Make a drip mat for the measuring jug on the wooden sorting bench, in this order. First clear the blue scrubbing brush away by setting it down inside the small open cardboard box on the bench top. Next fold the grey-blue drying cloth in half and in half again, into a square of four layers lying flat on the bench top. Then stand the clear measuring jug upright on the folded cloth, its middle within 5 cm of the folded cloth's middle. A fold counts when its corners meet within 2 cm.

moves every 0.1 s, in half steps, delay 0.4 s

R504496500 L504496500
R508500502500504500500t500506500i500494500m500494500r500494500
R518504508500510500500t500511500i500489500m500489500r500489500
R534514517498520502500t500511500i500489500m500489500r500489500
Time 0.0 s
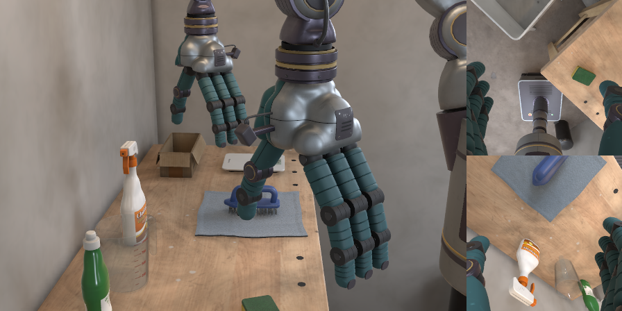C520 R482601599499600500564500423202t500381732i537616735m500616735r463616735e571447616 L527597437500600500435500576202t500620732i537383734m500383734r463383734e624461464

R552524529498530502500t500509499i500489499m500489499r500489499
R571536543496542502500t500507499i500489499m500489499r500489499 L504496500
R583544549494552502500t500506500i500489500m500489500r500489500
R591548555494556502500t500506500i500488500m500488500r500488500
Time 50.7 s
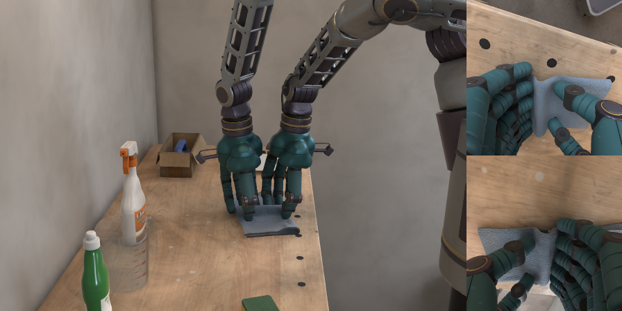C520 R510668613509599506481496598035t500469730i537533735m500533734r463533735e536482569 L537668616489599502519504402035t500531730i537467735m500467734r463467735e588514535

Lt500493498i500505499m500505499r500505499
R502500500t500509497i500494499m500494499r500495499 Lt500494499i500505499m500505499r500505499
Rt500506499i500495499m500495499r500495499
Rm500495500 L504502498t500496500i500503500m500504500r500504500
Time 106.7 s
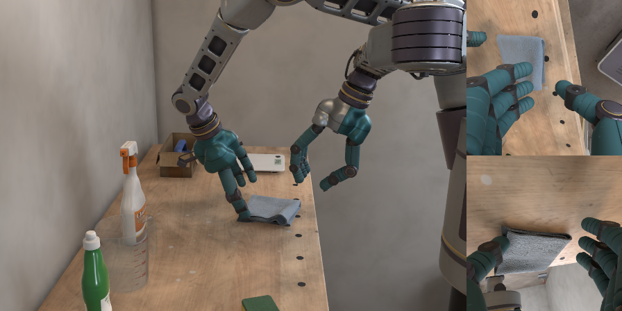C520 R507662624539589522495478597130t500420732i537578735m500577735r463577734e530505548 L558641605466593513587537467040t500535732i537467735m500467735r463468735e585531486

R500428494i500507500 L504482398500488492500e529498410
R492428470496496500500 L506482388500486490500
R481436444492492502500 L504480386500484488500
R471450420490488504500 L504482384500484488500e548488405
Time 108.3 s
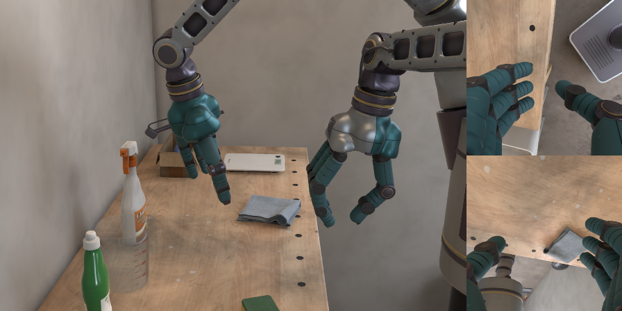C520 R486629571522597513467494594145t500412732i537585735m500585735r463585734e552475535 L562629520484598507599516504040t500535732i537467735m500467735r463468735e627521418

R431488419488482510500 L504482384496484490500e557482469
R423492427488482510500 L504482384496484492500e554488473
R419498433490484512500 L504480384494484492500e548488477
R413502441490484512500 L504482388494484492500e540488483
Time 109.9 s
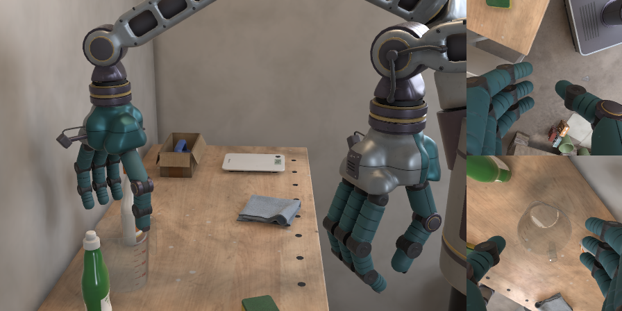C520 R440627529501600500436500577145t500412732i537585735m500585735r463585734e541492534 L564619452500600500594499535040t500535732i537467735m500467735r463468735e661512400

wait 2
R504504502
R502514500
R502532498500498500500
R502544496
R504552498
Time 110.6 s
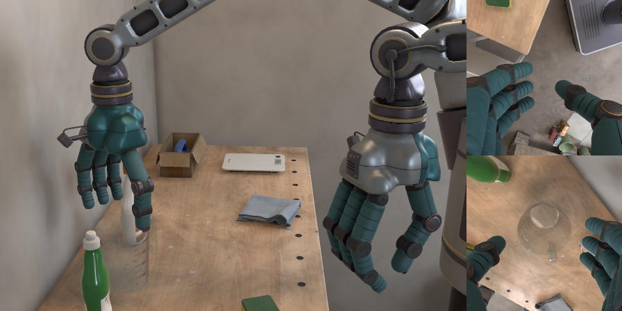C520 R440627529500600500436500577145t500412732i537585735m500585735r463585734e541492534 L564619452500600500594500534040t500535732i537467735m500467735r463468735e660512400

R504554498500500502500
R504552500
R504548500
R502534500
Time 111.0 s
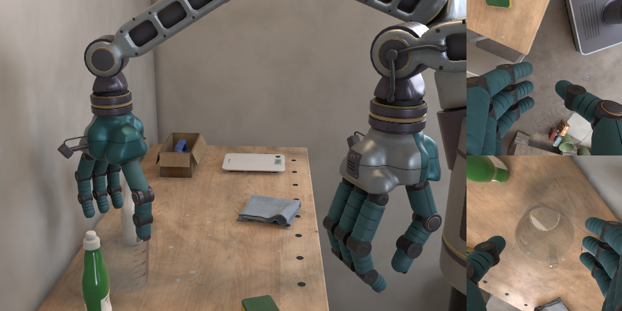C520 R439636528501600500435500576145t500412732i537585735m500585735r463585734e539498534 L564619452500600500594500534040t500535732i537467735m500467735r463468735e660512400

R502520500
R504506500
hold
hold
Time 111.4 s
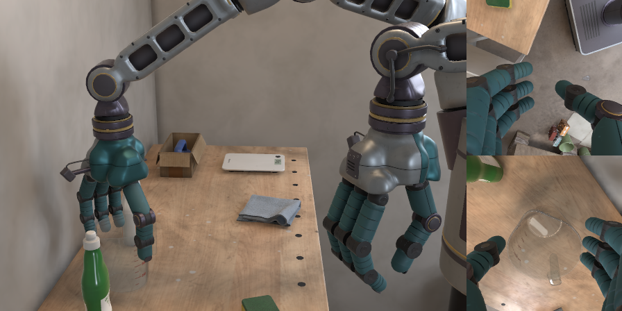C520 R440647528501600500435500576145t500412732i537585735m500585735r463585734e536505533 L564619452500600500594500534040t500535732i537467735m500467735r463468735e660512400

Rt500507500i500497500m500497500r500497500
Rt500513500i500492500m500492500r500491500
Rt500515500i500488500m500488500r500488500
Rt500509500i500488500m500488500r500488500
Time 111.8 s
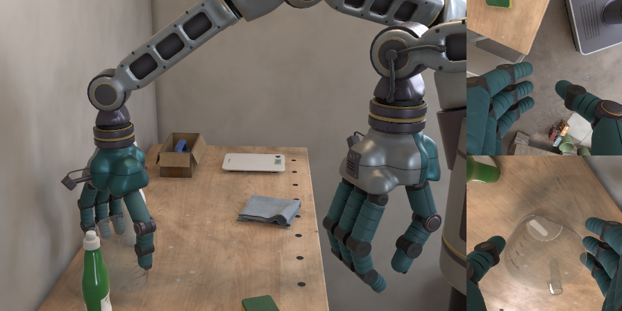C520 R439649528500600500435500576145t500412732i537585735m500585735r463585734e536505533 L564619452500600500594500534040t500535732i537467735m500467735r463468735e660512400

Ri500488500m500488500r500488500
Rt500502500i500488500m500488500r500488500
Rt500504500i500488500m500488500r500488500
Rt500507500i500488500m500501500r500488500
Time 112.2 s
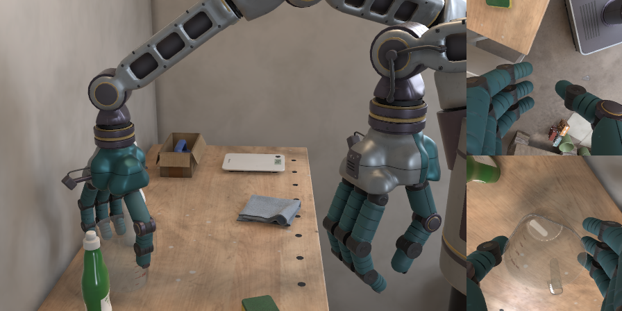C520 R439649528500600500435500576124t500424732i537576735m500576735r463576734e536505533 L564619452500600500594500534040t500535732i537467735m500467735r463468735e660512400

Rt500501500i500495500m500504500r500495500
Rt500498500i500495500r500495500
Rt500503500i500499500m500495500r500499500
Rt500510500i500496500m500491500r500496500
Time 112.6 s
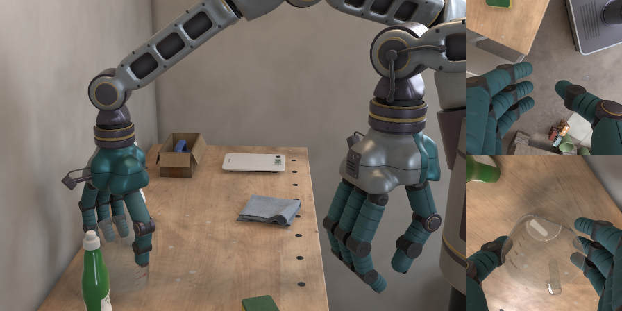C520 R439649528500600500435500576109t500427732i537562735m500564735r463562734e536505533 L564619452500600500594500534040t500535732i537467735m500467735r463468735e660512400

Rt500515499i500495499m500489499r500495499
Rm500490499
Rt500514498i500494499m500488499r500494499
Ri500494499
hold
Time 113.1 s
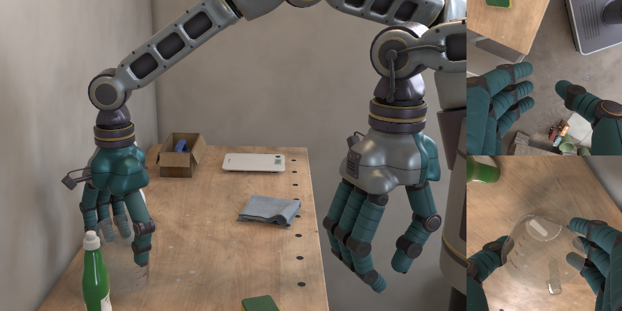C520 R439649528500600500435500576107t500430732i537556735m500565735r463556734e536505533 L564619452500600500594500534040t500535732i537467735m500467735r463468735e660512400

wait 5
R504482498
R504466500
R506444502e512480494
R514428506
R538428517
R563440533
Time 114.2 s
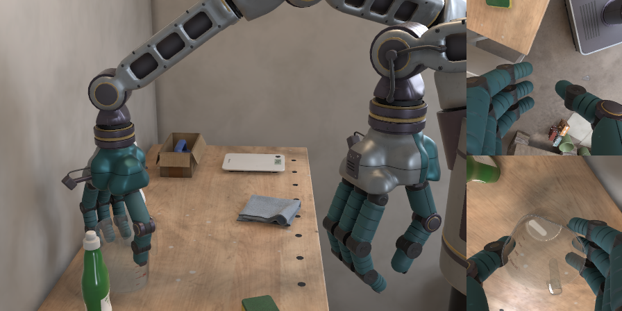C520 R439648528500600500435500576106t500431732i537555734m500565735r463555734e537503533 L564620452500600500594500534040t500535732i537467735m500467735r463468735e660512400

R585464549
R599482554
R607496558
R607496556
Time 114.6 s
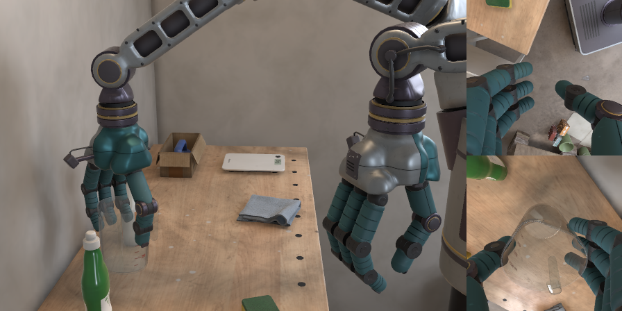C520 R444636531499600500435500576105t500432731i537555734m500565735r463553734e543489533 L564620452501600500594499534040t500535732i537467735m500467735r463468735e660512400

R605494560e530452514
R603494562
R599494566
R595496572
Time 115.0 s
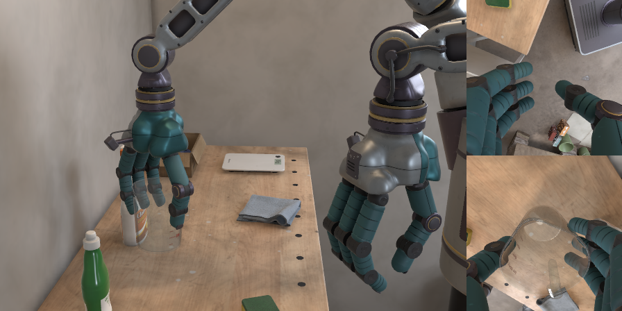C520 R464633542498600499435499576105t500432731i537555734m500565735r463553734e552471539 L564619452501600500594499535040t500535732i537467735m500467735r463468735e660512400

R589496581
R583496587
R578496591
R572496595
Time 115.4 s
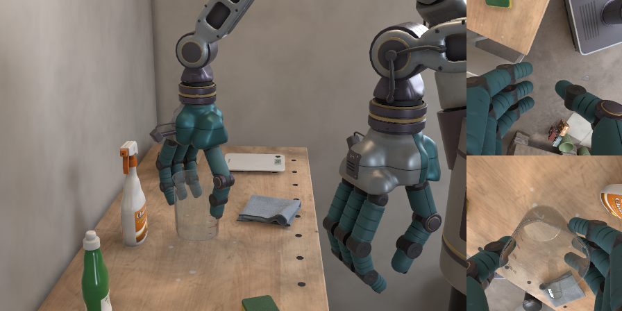C520 R485633555498600499435499576105t500432731i537555734m500565735r463553734e559459547 L564619452501600500594499534040t500535732i537467735m500467735r463468735e660512400

R566496599
R560496603
R556496605
R554496605
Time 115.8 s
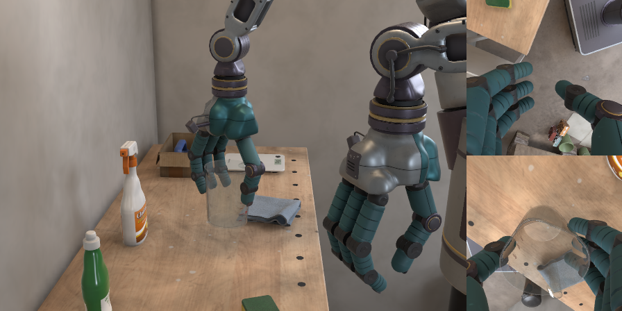C520 R502633574498600500435499576105t500432731i537555734m500565735r463553734e562451562 L564619452501600500594499534040t500535732i537467735m500467735r463468735e660512400

R552496605
R552496601
R545500587
R537508571
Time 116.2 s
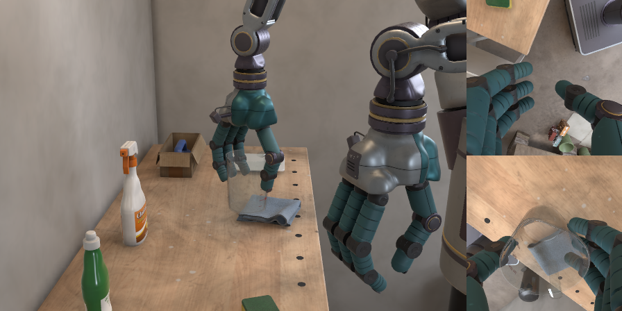C520 R514633596499600500435500576105t500432731i537555734m500565735r463553734e564447579 L564619452500600500594499534040t500535732i537467735m500467735r463468735e660512400

R523520546
R514530524
R508532508
R504524502
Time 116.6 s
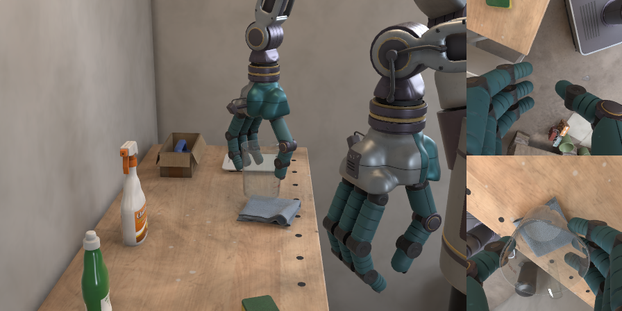C520 R523634616499600499435500576105t500432731i537555734m500565735r463553734e565446593 L564619453500600500594500534040t500535732i537467735m500467735r463468735e660512400

R502510500
R502498498500500502500
R504494500
L504496500
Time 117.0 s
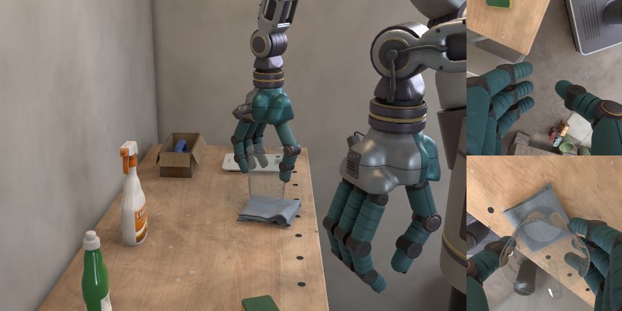C520 R525641621501600500435500576105t500432731i537555734m500565735r463553734e560451596 L564620452500600500594500534040t500535732i537467735m500467735r463468735e660512400

hold
hold
R502496500
R502496500
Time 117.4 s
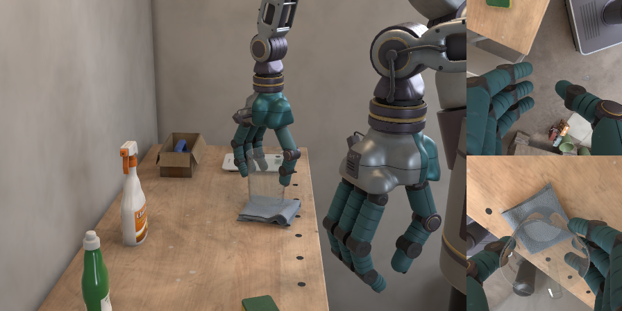C520 R525642621500600500435500576105t500432731i537555734m500565735r463553734e560451597 L564619452500600500594500534040t500535732i537467735m500467735r463468735e660512400

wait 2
R502498500
R502504500
R504506500
R504508498
R504506500
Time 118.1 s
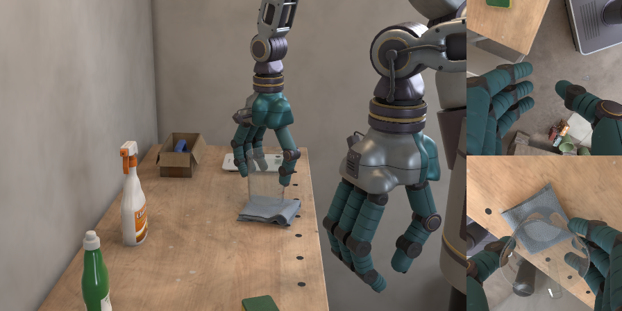C520 R525642621500600500435500576105t500432731i537555734m500565735r463553734e559451597 L564619452500600500594500534040t500535732i537467735m500467735r463468735e660512400

R504506500
R502506500
R502506500
R502506500
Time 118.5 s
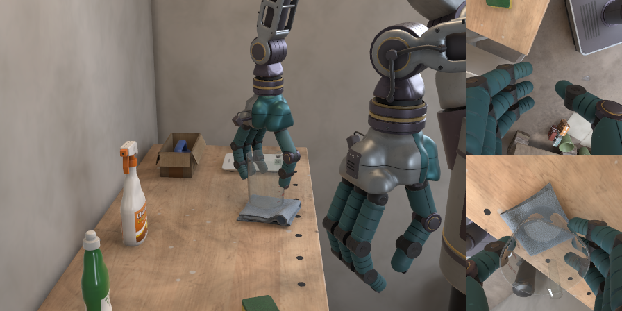C520 R525645620500600500435500576105t500432731i537555734m500565735r463553734e557453597 L564619452500600500594500534040t500535732i537467735m500467735r463468735e660512400

R504506500
R504504500
hold
R504494500
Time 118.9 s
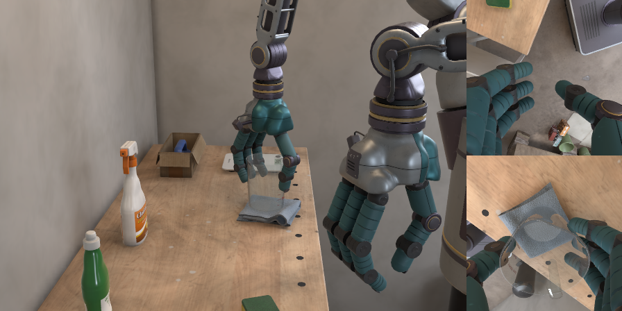C520 R525647621500600500435500576105t500432731i537555734m500565735r463553734e556455598 L564619452500600500594500534040t500535732i537467735m500467735r463468735e660512400

hold
hold
R502498500
hold
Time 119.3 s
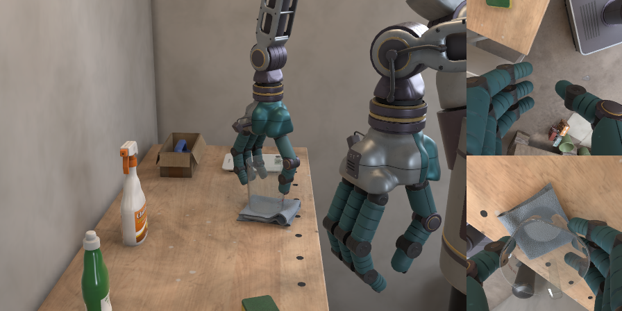C520 R525648621500600500435500576105t500432731i537555734m500565735r463553734e555455599 L564619452500600500594500534040t500535732i537467735m500467735r463468735e660512400

hold
Rt500510500i500495500m500491499r500498500
Rt500503500i500498500m500497500r500499500
Rt500499500i500501500m500501500r500501500
Rt500499500r500502500
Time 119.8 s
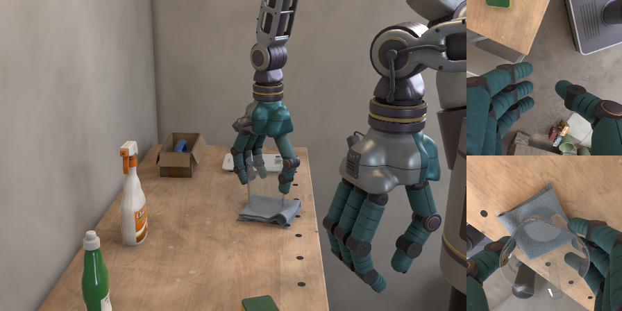C520 R525648621500600500435500576105t500432731i537555734m500565735r463553734e555455599 L564619452500600500594500534040t500535732i537467735m500467735r463468735e660512400

Rt500498500i500502500m500502500r500503500
Rt500498500i500503500m500502500r500503500
Rt500494500i500508500m500506500r500508500
Rt500489500i500517500m500511500r500518500
Rt500485500i500521500m500515500r500523500
Rt500486500i500519500m500514500r500521500
Rt500492500i500511500m500507500
Rt500498500m500502500
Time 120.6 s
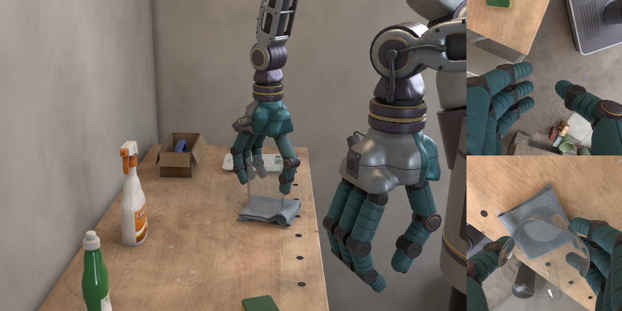C520 R525648621500600500435500576114t500427731i537561734m500569735r463559734e555455599 L564619452500600500594500534040t500535732i537467735m500467735r463468735e660512400

hold
hold
hold
hold
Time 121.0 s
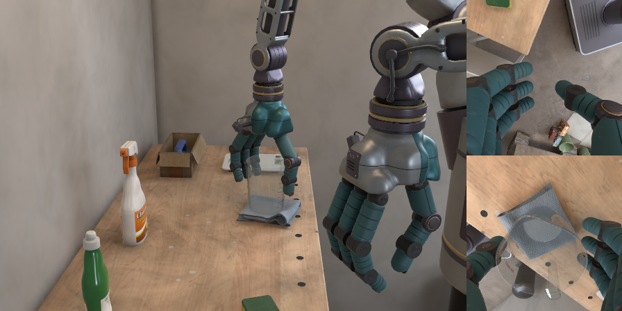C520 R525648621500600500435500576141t500414732i537582735m500583735r463582734e555455599 L564619452500600500594500534040t500535732i537467735m500467735r463468735e660512400

hold
R504486500
R504470500
R504446498
R502428498
R502416500
R502414500
R502416500
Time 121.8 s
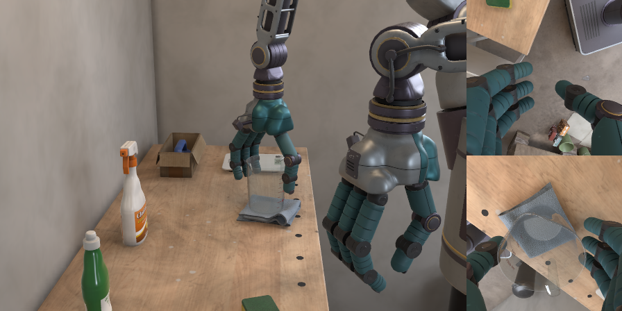C520 R525644621500600500435500576141t500415732i537582735m500583735r463582734e560451597 L564619452501600500594499534040t500535732i537467735m500467735r463468735e660512400

R502420498
R502436500e544474497
R502458500e526486504
R502480500e506496498
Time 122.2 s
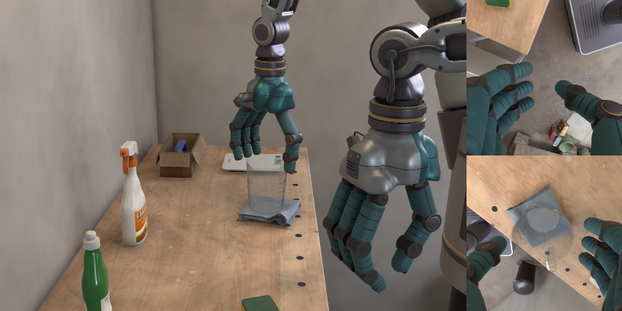C520 R525627621498600500435499576141t500415732i537582735m500583735r463583734e574440594 L564619452501600500594499535040t500535732i537467735m500467735r463468735e660512400

hold
hold
hold
hold
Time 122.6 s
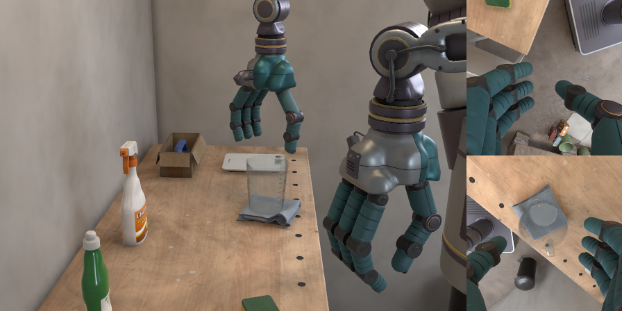C520 R525616621499600500435499576141t500415732i537582735m500583735r463583734e582435596 L564619452501600500594499535040t500535732i537467735m500467735r463468735e660512400

hold
hold
R504494500
hold
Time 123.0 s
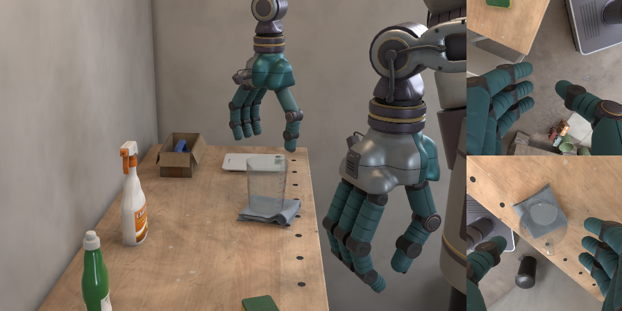C520 R525616620500600500435500576141t500415732i537582735m500583735r463583734e582435596 L564619452500600500594500534040t500535732i537467735m500467735r463468735e660512400

hold
hold
hold
hold
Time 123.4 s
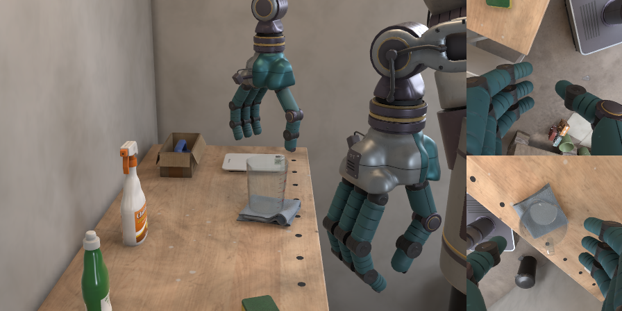C520 R525615621500600500435500576141t500415732i537582735m500583735r463583734e582435596 L564619452500600500594500534040t500535732i537467735m500467735r463468735e660512400

hold
hold
hold
hold
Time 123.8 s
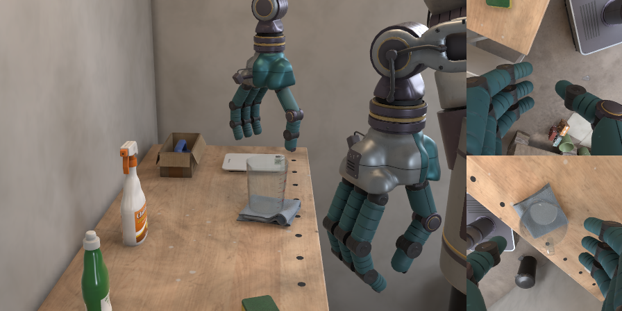C520 R525615620500600500435500576141t500415732i537582735m500583735r463583734e582435596 L564619452500600500594500534040t500535732i537467735m500467735r463468735e660512400

hold
hold
hold
hold
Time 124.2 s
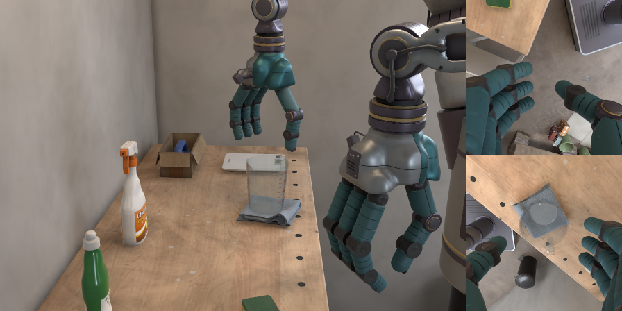C520 R525615621500600500435500576141t500415732i537582735m500583735r463583734e582435596 L564619452500600500594500534040t500535732i537467735m500467735r463468735e660512400

done
